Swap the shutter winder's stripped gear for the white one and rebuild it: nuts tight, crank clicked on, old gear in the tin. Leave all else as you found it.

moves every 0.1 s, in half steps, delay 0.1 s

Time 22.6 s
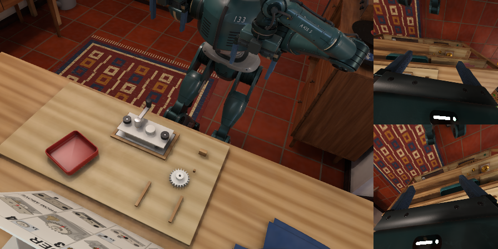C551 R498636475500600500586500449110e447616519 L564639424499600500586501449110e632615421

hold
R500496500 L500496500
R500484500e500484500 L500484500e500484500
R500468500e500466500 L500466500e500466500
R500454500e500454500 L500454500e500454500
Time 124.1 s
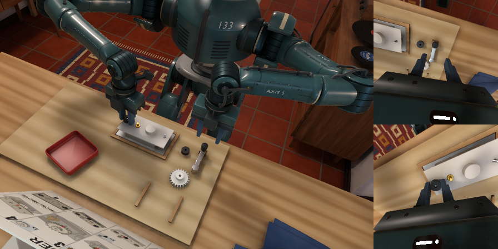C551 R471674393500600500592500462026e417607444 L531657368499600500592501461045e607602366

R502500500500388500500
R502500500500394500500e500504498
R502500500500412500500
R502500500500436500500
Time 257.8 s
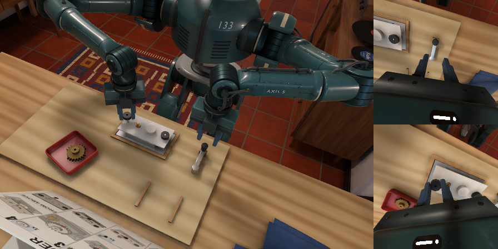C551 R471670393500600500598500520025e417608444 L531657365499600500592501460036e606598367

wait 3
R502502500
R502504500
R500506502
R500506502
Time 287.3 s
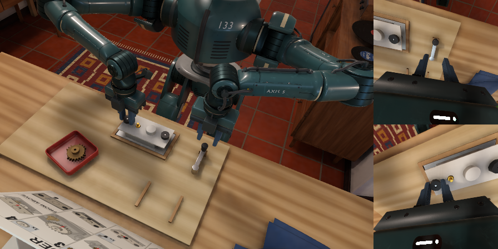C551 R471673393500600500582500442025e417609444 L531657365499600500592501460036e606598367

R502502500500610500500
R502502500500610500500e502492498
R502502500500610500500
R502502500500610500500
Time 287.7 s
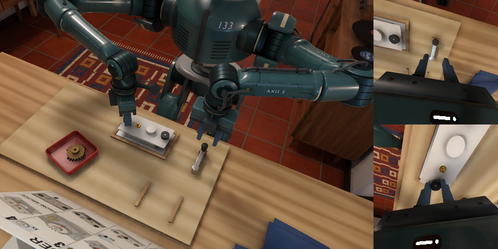C551 R472674393500600500505500400025e417607444 L530657365499600500592501460036e606598367

R502502500500610500500e504488499
R502502500500610500500
R502502500500610500500
R502502500500610500500e504486499
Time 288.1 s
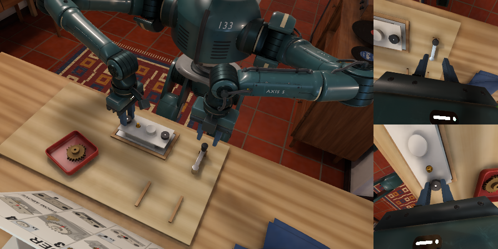C551 R471674393500600500431500427025e418605443 L530657365499600500592501460036e606598367

R502502500500610500500
R502502500500610500500
R502502500500610500500
R502502500500610500500e504488499
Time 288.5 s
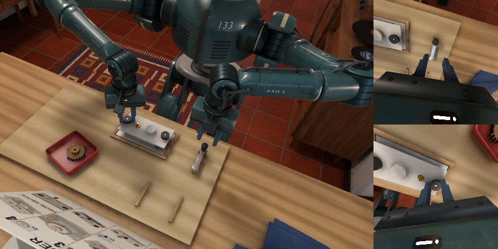C551 R471674393500600500400500499025e419602443 L530657365499600500592501460036e606598367

R502502500500610500500
R500502500500610500500
R500502500498610500500e503486503
R500502500498610500500
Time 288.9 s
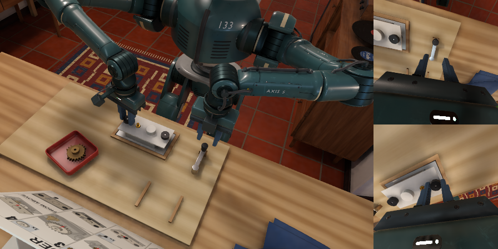C551 R471674393500600500431500572025e420599444 L530657365499600500592501460036e606598367

R500502500500610500500
R500502500500610500500
R500502500500608500500e508482500
R500502500500586500500
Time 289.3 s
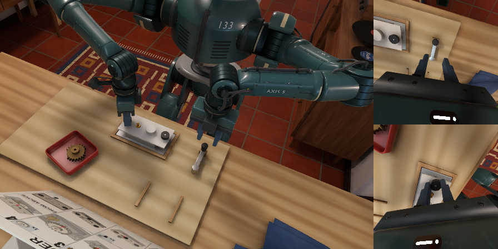C551 R471674393500600500504500600025e421596444 L531657365499600500592501460036e606598367

R500502500500562500500
R500502500500536500500
hold
hold
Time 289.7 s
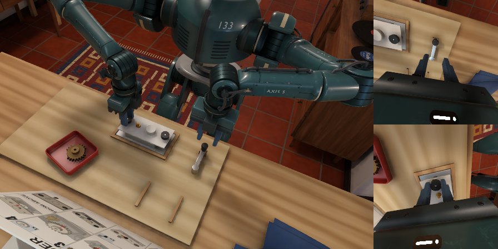C551 R471674393500600500542500591025e421595444 L531657365499600500592501460036e606598367

hold
R500502500500498500515
R500502500500498500508
hold
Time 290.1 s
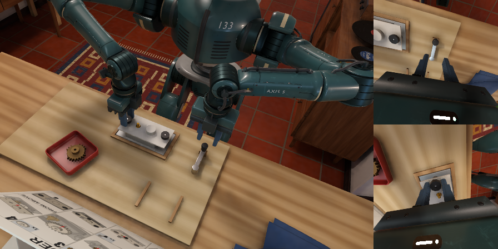C551 R471674393500600500542500591034e421595443 L530657365499600500592501460036e606598367

hold
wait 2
R500500500500488500500
R500500500500468500500
R500500500500440500500
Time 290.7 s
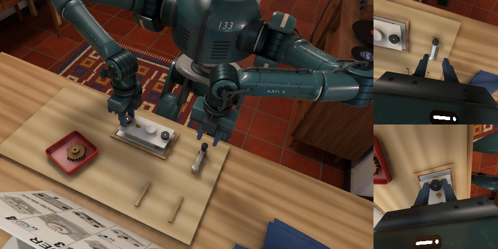C551 R471674393500600500536500593033e421596443 L531657365499600500592501460036e606598367

R500500500500412500500
R500500500500396500500e494512501
R500500500500390500500
R500500500500390500500
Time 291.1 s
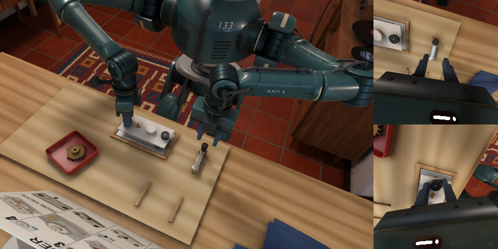C551 R471674393500600500472500596033e420599443 L530657365499600500592501460036e606598367

R500500500500390500500
R500500500500388500500e496510501
R500500500500390500500
R500500500500392500500
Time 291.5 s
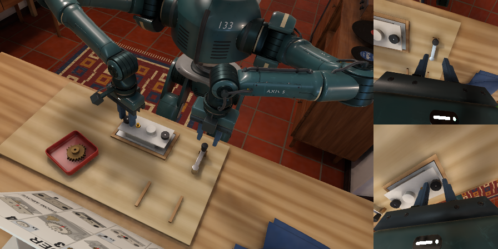C551 R471674393500600500411500546033e419601443 L530657365499600500592501460036e606598367

R500500500500390500500
R500502500500390500500e498508500
R500500500500390500500
R502500500500390500500
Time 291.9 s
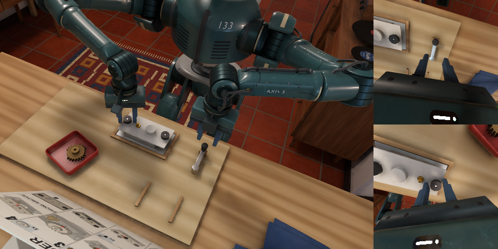C551 R471674393500600500405500468033e418604443 L530657365499600500592501460036e606598367

R500500500500390500500
R500502500500390500500e498508500
R500500500500388500500
R500500500500388500500
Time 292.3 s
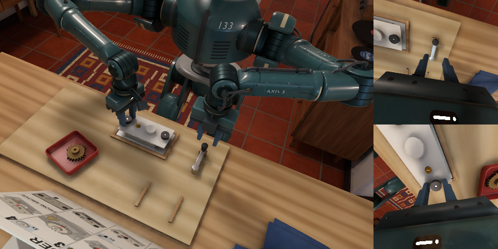C551 R472674393500600500458500409033e418606443 L530657365499600500592501460036e606598367

R500500500500390500500
R500500500500392500500e500506498
R500500500502390500500
R498500500500388500500
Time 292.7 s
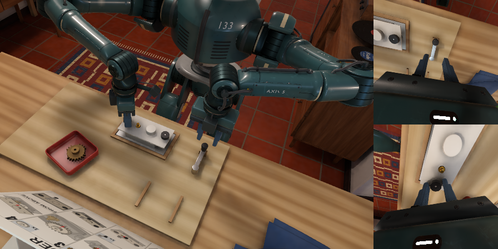C551 R472674393500600500527500404033e417608444 L530657365499600500592501460036e606598367

R498500500500390500500
R500500500500392500500e500506498
R502500500500390500500
R502500500500390500500
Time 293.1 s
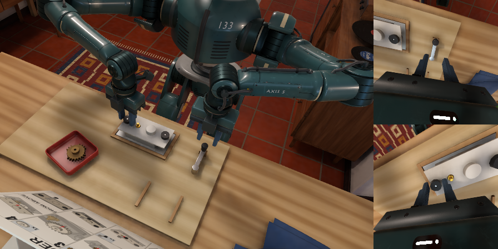C551 R471674393500600500592500462033e416610444 L530657365499600500592501460036e606598367

R500500500500390500500e498504502
R498500500500402500500
R498500500500424500500
R500502500500450500500
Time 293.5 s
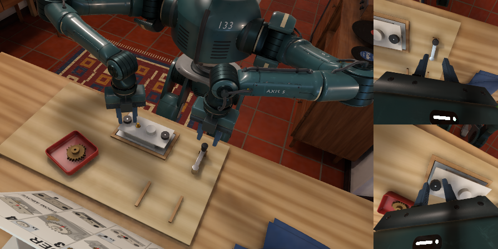C551 R471674393500600500594500535033e416611444 L531657365499600500592501460036e606598367

hold
hold
hold
R500500500500500500467
hold
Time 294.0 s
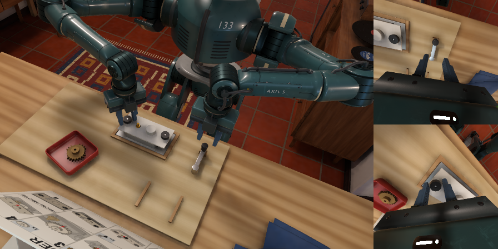C551 R471674393500600500587500548033e416612444 L531657365499600500592501460036e606598367

hold
hold
hold
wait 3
R500500500500520500500
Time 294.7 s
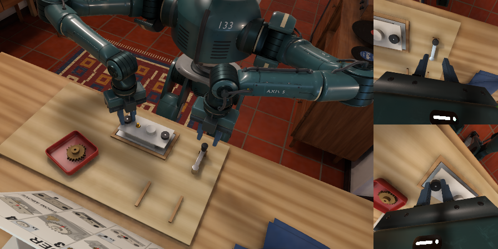C551 R471674393500600500587500549025e416612444 L530657365499600500592501460036e606598367

R500498500500544500500
R500500500500570500500e502488500
R500500500500590500500
R500500500500598500500
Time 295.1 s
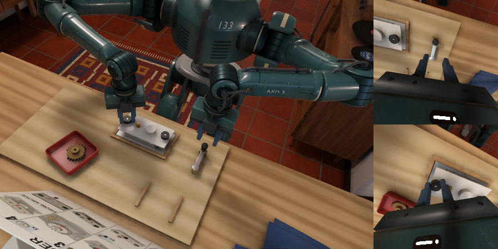C551 R471674393500600500600500503025e416610444 L531657365499600500592501460036e606598367

R500500500500600500500
R500500500500600500500
R500500500500602500500e502488500
R502500500500602500500
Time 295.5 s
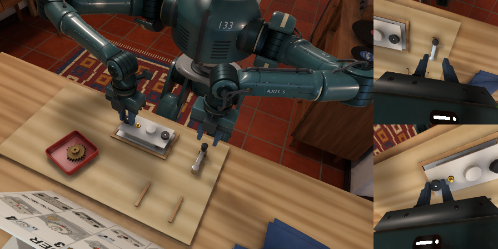C551 R471674393500600500576500435025e417609444 L530657365499600500592501460036e606598367

R502500500500602500500
R502500500500602500500
R502500500500602500500e502488500
R502500500500600500500
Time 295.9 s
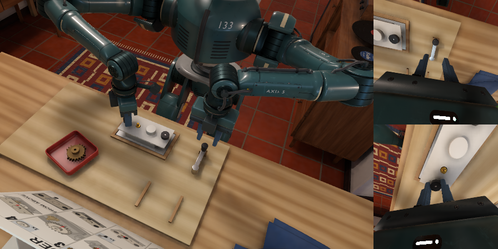C551 R472674393500600500512500401025e417607443 L530657365499600500592501460036e606598367

R500500500500598498500
R500500500500580498500
R500500500500558500500
R500500500500532500500
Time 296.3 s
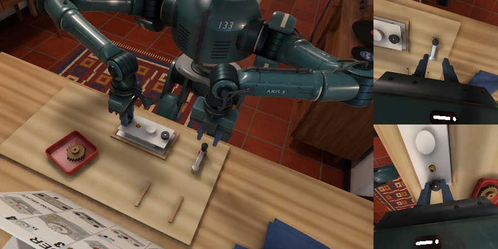C551 R472674393500600500455500411025e417606443 L531657365499600500592501460036e606598367

hold
hold
hold
R500500500500538500500e502490500
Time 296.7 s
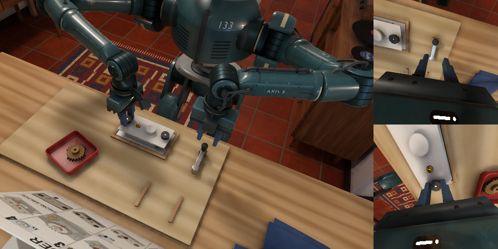C551 R472674393500600500450500413025e417606443 L530657365499600500592501460036e606598367

R502498500500572500500
R502498500500556500500
hold
R502498500500504500500
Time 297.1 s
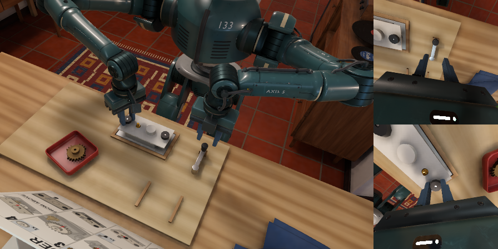C551 R471674393500600500424500435025e418605443 L530657365499600500592501460036e606598367

hold
hold
R500498500500516500500
R500498500500530500500
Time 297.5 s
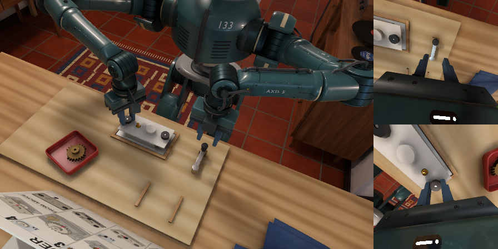C551 R471674393500600500421500439025e418605443 L530657365499600500592501460036e606598367

R500498500500524500500
hold
R502498500500504500500
hold
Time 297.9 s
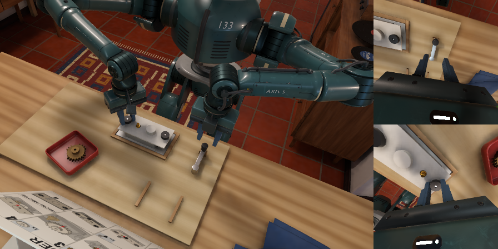C551 R471674393500600500415500447025e418605443 L530657365499600500592501460036e606598367

hold
R500500500500518500500
R500500500500530500500
R500500498500524500500
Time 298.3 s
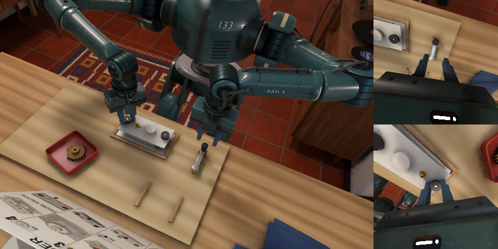C551 R471674393500600500410500456025e418605443 L530657365499600500592501460036e606598367

hold
hold
R500500500500520500500
R500500500500534500500
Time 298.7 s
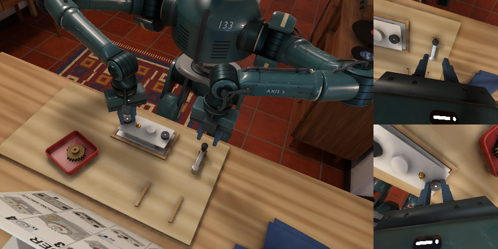C551 R471674393500600500407500464025e418605443 L530657365499600500592501460036e606598367

R500500500500526500500
hold
hold
R500500500500520500500e502492500
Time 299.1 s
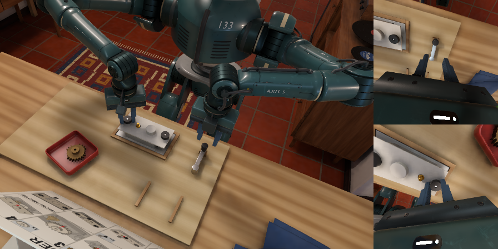C551 R471674393500600500403500474025e418604443 L530657365499600500592501460036e606598367

R500500500500534500500
R500500500500526500500
R500500500500512500500
hold
